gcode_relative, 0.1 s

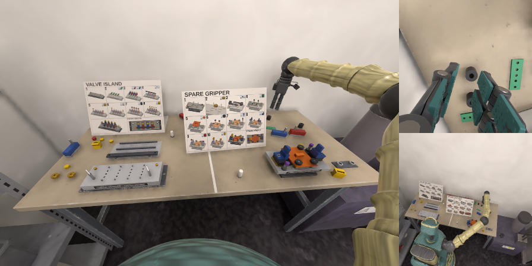R 926 -481 105, -1 1 -100, -86 51 1, 31. Base. Camera 137 0 502, 78 1 -63, 1 -100 0

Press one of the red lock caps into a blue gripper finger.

G91 G1 X12.9 Y0.3 Z-3.1 A0.0 B0.1 C-1.0 S30.7
